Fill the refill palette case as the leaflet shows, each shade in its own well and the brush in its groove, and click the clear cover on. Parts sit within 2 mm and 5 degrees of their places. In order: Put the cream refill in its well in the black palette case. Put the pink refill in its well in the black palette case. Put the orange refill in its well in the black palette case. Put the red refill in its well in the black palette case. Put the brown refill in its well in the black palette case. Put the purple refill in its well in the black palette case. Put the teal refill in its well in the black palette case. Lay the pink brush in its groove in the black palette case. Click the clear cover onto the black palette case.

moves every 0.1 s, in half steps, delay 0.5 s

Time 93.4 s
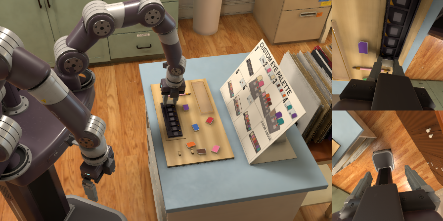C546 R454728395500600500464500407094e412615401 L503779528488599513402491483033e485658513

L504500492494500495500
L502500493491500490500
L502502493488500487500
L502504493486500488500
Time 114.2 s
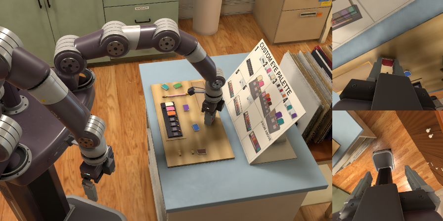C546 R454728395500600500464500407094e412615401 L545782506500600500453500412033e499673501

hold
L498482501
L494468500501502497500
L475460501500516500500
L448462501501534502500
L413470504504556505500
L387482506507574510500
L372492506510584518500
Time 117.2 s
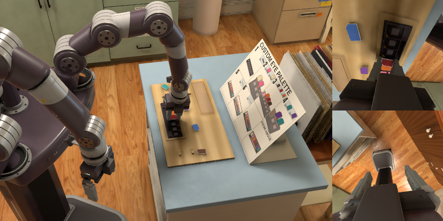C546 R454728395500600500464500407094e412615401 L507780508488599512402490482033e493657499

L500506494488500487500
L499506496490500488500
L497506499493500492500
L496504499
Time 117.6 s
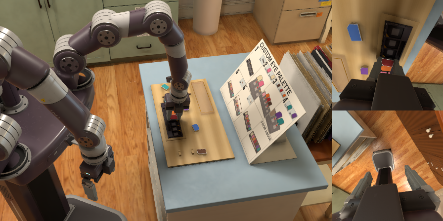C546 R453727395500600500464500407094e412615401 L507780508491599509402493482033e492656501

L496504499
hold
hold
L497504499500500500514
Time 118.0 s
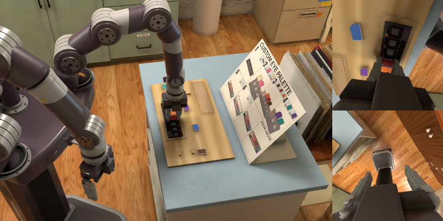C546 R453728395500600500464500407094e412615401 L507781508499600501401499483033e492656505

L497504499500500500509
hold
hold
hold
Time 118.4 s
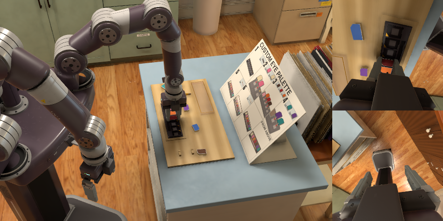C546 R454728395500600500464500407094e412615401 L507781508500600500401500483033e492656505

hold
L500488500
L501474497499498498500
L505462488500488500500
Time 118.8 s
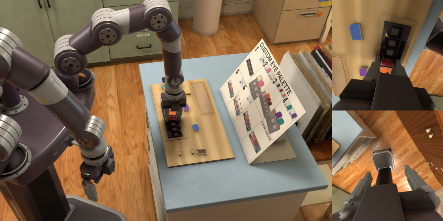C546 R454728395500600500464500407094e412615401 L507781508499600500401499483042e492656505

L513460473500474500500
L528474449500452500500
L543488428500430500500
L550496413500416500500
L557498407499410498500
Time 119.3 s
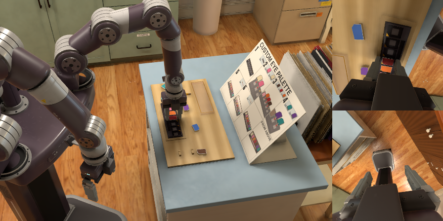C546 R454728395500600500464500407094e412615401 L508778508500600500402500481042e490652504

L556500405499406498500
L556498405499406498500
L553496408497412499500
L549498416497420499500
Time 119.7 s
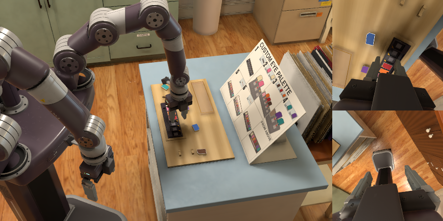C546 R454728395500600500464500407094e412615401 L515774496499600500417500444042e491651493

L537504436497440499500
L523510459497462499500
L509510482497482499500
L501508496
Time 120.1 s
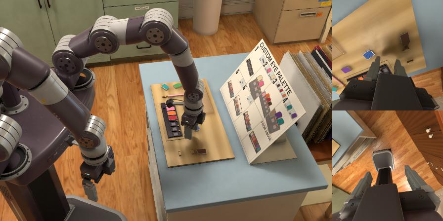C546 R454728395500600500464500407094e412615401 L527774477500600501470501405042e493656480

L498504501
L498502501500500500500
hold
hold
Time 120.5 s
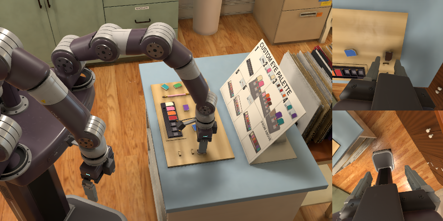C546 R454728395500600500464500407094e412615401 L534775465500600500508500400042e494662475

L497516503500500500489
L497532505500498500500
L497532505
L498518501
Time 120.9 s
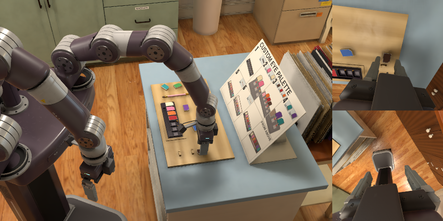C546 R454728395500600500464500407094e412615401 L534776465500600500509500400042e494663475

hold
L497500499
L498498501499500498469
hold
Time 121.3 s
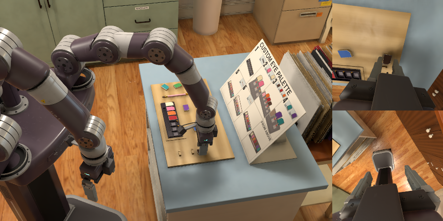C546 R454728395500600500464500407094e412615401 L534780465500600500510500400031e495667475

L498498501
hold
hold
hold
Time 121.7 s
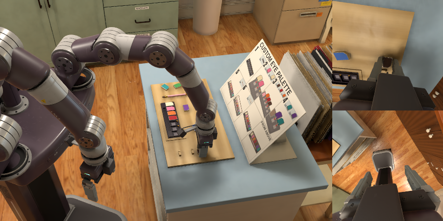C546 R454728395500600500464500407094e412615401 L534782465500600500510500400031e496667475

L498484501
L498470501
L501470502
L504482505
L506498506
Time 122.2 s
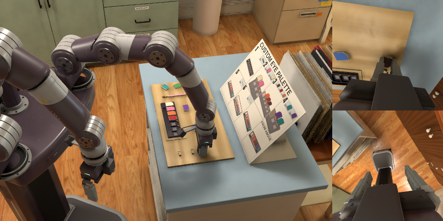C546 R454728395500600500464500407094e412615401 L534782465500600500510500400022e496667475

L506512505
L503516501
L500512500
hold
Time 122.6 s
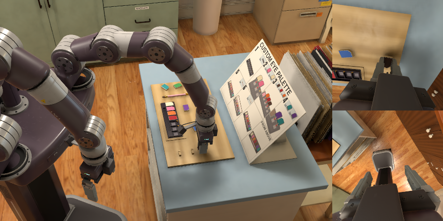C546 R454728395500600500464500407094e412615401 L535777466501600500510500400022e495664476

hold
hold
L498504501
L498508501
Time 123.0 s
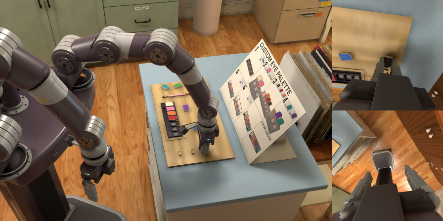C546 R454728395500600500464500407094e412615401 L536780466500600500510500400022e496667476

L498506501
L497504499500500500515
L497500499500500500509
hold
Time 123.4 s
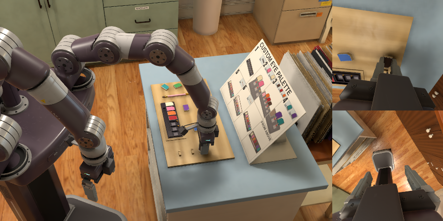C546 R454728395500600500464500407094e412615401 L536781466500600500510500400022e496667476

L498498501
hold
hold
hold
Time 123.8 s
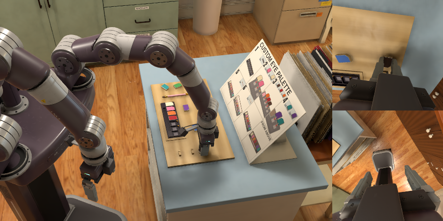C546 R454728395500600500464500407094e412615401 L536782466500600500510500400032e496668476

L498484501
L497468499499498498511
L497460499500488500500
L498462501500474500500
L498474501500450500500
L498486501500426500500
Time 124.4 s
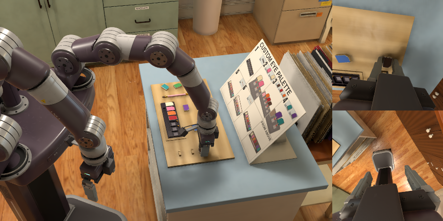C546 R454728395500600500464500407094e412615401 L536781466500600500510500400031e496667476

L497494499501410502500
L497496499500404500500
L498498501500402500500
L498498501500402500500
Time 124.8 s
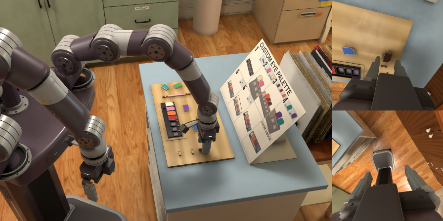C546 R454728395500600500464500407094e412615401 L536774466501600500529499404042e494662476

L498498501500406500500
L497500499500416500500
L498504501500438500500
L498508501499460498500
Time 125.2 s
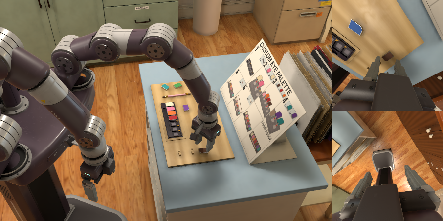C546 R454728395500600500464500407094e412615401 L536774466500600500583500444042e494661476

L498510501499480498500
L497508499
hold
L498500501
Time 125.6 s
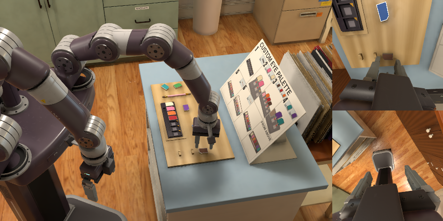C546 R454728395500600500464500407094e412615401 L536774466500600500600500501042e494662476

hold
hold
hold
L498514501500502500500
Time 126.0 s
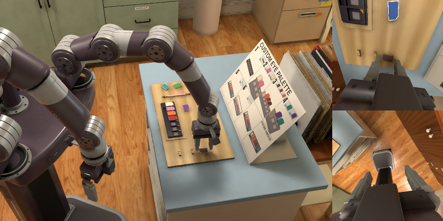C546 R454728395500600500464500407094e412615401 L536776466500600500600500509042e494663476

L499530503
L499530503500502500500
L498518501
hold
L497500499
hold
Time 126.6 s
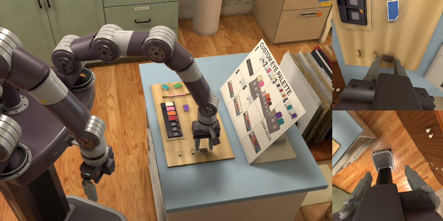C546 R454728395500600500464500407094e412615401 L536779466500600500600500509042e495666476

L498498501500500500460
L498498501500500500460
L498498501500500500466
hold
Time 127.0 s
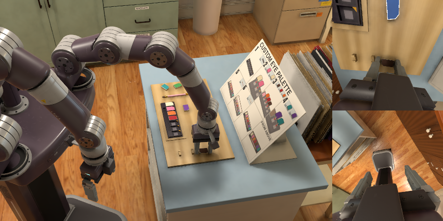C546 R454728395500600500464500407094e412615401 L536782467500600500600500508042e496668476

hold
hold
L498484501
L498470501
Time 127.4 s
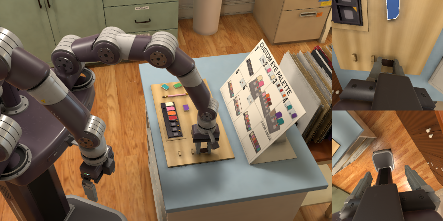C546 R454728395500600500464500407094e412615401 L536782467500600500600500508033e496668476

L495462504500506500500
L492464507500516500500
L487474512500530500500
L484484517500546500500
L481492525500564500500
L474496531501578502500
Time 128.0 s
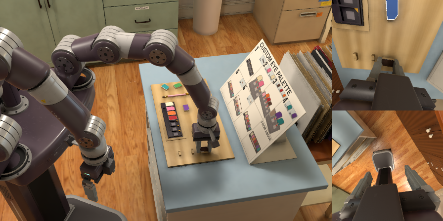C546 R454728395500600500464500407094e412615401 L536779467500600500600500508033e495664476

L470498537501592502500
L469498541503600503500
L465498542504604505500
L465496542504604507500
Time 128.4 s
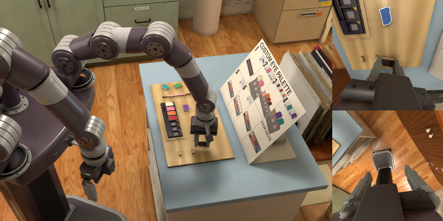C546 R454728395500600500464500407094e412615401 L534774469501600500599499487033e494660478

L463498543503606510500
L465498542503606510500
L465498542501604510500
L464498540502604512500
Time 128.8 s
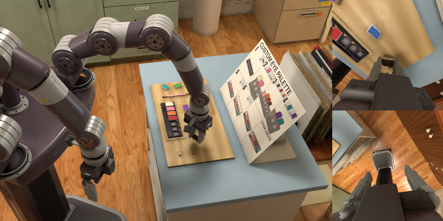C546 R454728395500600500464500407094e412615401 L527774478499600501564501423033e492656483

L465498542500604513500
L465498542500604513500
L468496539498596513500
L471496534498588513500
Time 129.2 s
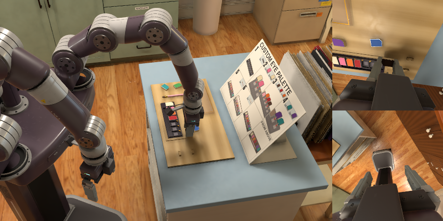C546 R454728395500600500464500407094e412615401 L520774486495600504492504400033e491654487

L475498529497572511500
L480500523499556509500
L486508515498538507500
L490516507499522503500
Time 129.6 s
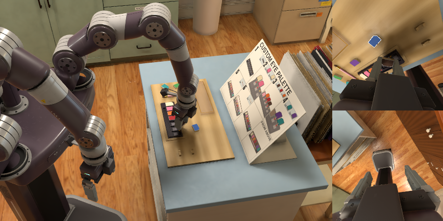C546 R454728395500600500464500407094e412615401 L513774495491599509426499433033e491652492

L494516502500510500500
L498510501
L498504501
hold
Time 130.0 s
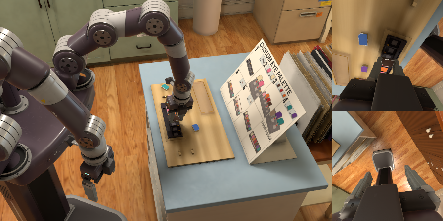C546 R454728395500600500464500407094e412615401 L509774501488599511403492475033e491653494

hold
L497498499
hold
hold
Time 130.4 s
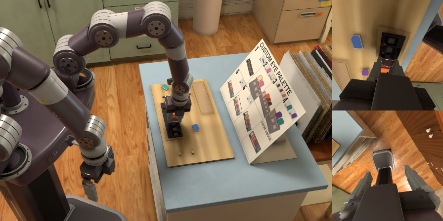C546 R454728395500600500464500407094e412615401 L508777502488599512402491482033e492655495

L497502499
L497508497
L497510497
L499508498
L501502497
L503500497
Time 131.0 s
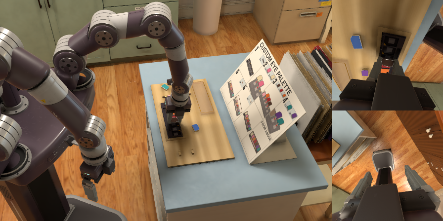C546 R454728395500600500464500407094e412615401 L508778502489599512402491482033e492655494

L505498494
L506498494
L505500494494500495500
L505502494491500490500
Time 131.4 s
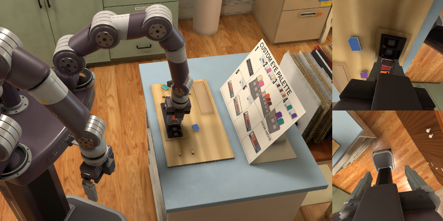C546 R454728395500600500464500407094e412615401 L508780501488599512402491482033e493657494

L502504493488502487500
L502504493488500487500
L502506493486500488500
L501506496488500489500
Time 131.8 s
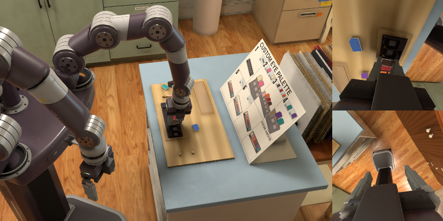C546 R454728395500600500464500407094e412615401 L508780501488599511402491482033e493657494

L499506498493500492500
L497504499
hold
hold
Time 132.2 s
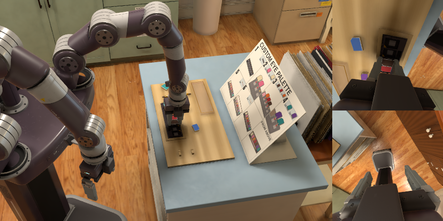C546 R453727395500600500464500407094e412615401 L508781501496600503401497483033e492656498

hold
L497502497500500500515
L497502497500500500509
hold
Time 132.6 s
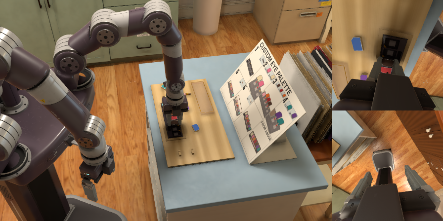C546 R454728395500600500464500407094e412615401 L508781501500600500401500483033e492656500

L499502498
hold
hold
L499488498
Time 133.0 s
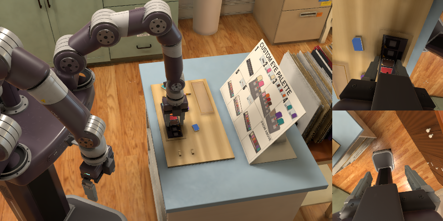C546 R454728395500600500464500407094e412615401 L508781501500600500401500483042e492656500

L500474500499498498500
L502464506499488498500
L502462514500472500500
L512474526500448500500
L520488538500426500500
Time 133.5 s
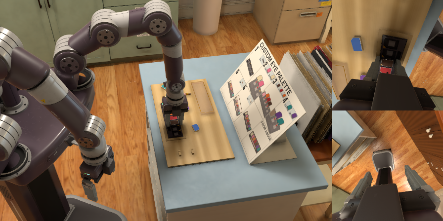C546 R454728395500600500464500407094e412615401 L508781501499600500401499483042e492655500

L524498545500412500500
L527498548500404500500
L527498548500402500500
L526496549500402500500
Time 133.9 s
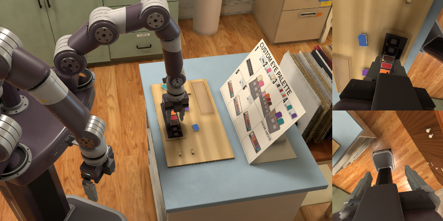C546 R454728395500600500464500407094e412615401 L509774503500600500405500469042e489650502

L524496545502406499500
L521498542502416499500
L516504531502438499500
L510510518500460500500
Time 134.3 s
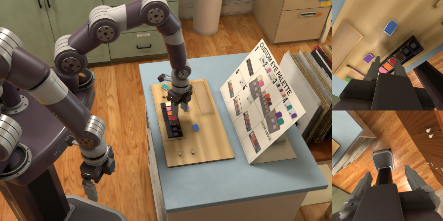C546 R454728395500600500464500407094e412615401 L515774513500600500443500418042e489652508

L504510507500480500500
L498506501
L497502499
hold
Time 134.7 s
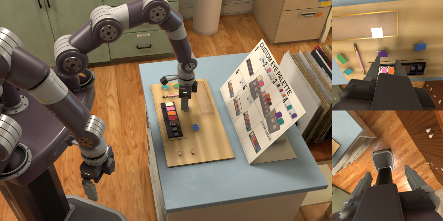C546 R454728395500600500464500407094e412615401 L521774522500600500504500400042e490655513

hold
L497498499
hold
hold
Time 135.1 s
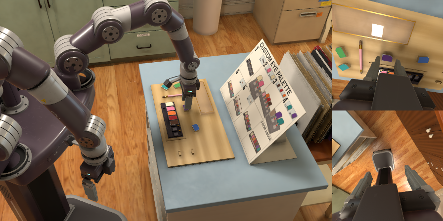C546 R454728395500600500464500407094e412615401 L522776524499600500517500402042e491657514

L498516501
L499532503499498498500
L498530501
L500516500
L497506499
hold
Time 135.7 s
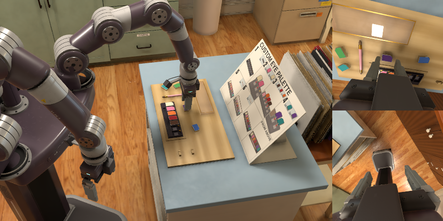C546 R454728395500600500464500407094e412615401 L522778524500600500517500401042e491658515

hold
L497498499502500499460
L497498499502500499460
L497498499500500500467
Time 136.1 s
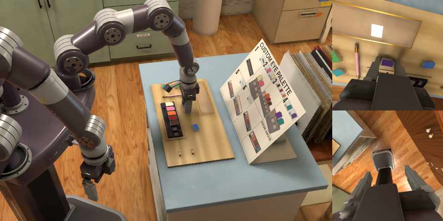C546 R454728395500600500464500407094e412615401 L522782524500600499518499402042e492662515

hold
hold
hold
L499482498
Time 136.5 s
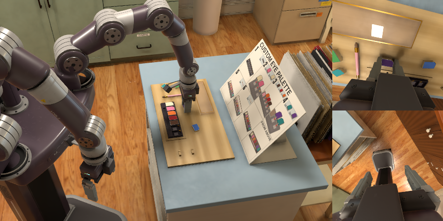C546 R454728395500600500464500407094e412615401 L522783524500600500518500402033e492662515

L499468498500498500500
L495460491500488500500
L490462480500474500500
L482472464500450500500
